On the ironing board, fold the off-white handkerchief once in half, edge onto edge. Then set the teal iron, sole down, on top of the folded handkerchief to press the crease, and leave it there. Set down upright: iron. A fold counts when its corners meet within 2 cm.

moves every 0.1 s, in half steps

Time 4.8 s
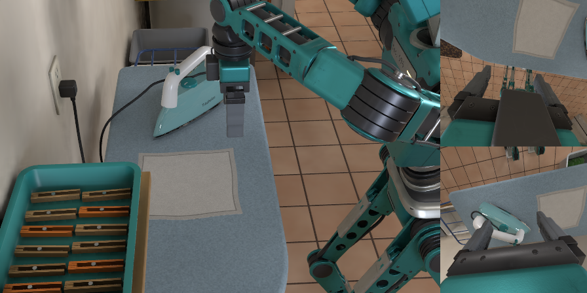C537 R505661561500600500504500400094e543623623 L504656483500600500495500600094e552613428

R500500500500500500478 L500500500500500500478
R496504494498510499500 L496504501501490498500
R490508486497524497500 L489512500503474497500
R484514479498534495500 L485520501503466497500
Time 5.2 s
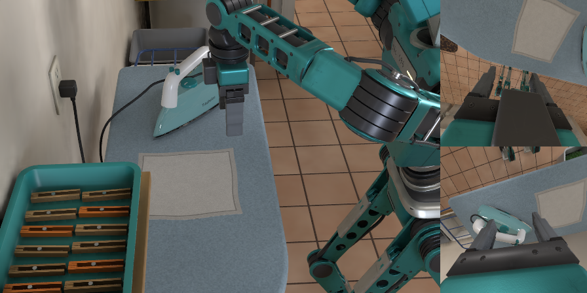C537 R504662559502600499492499400072e542623621 L503658483501600502483499599072e552614428

R481518476497538497500 L481524500503464497500
R476522472495536496500 L478528501505462498500
R471526467495536496500 L477532500506462496500
R471530462497536497500 L473538499506462496500
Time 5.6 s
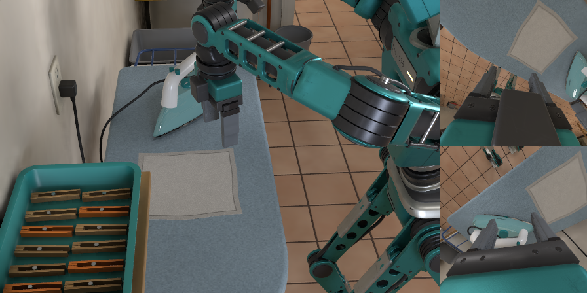C537 R498668553504600495465497407072e538624616 L498665483504600506455496589072e549617429

R469532462497536497500 L470540500503464497500e489510507
R468532463495536496500 L472542501503464497500
R468534463495536496500 L474544501505462498500
R468536463495536496500 L472546501505462498500
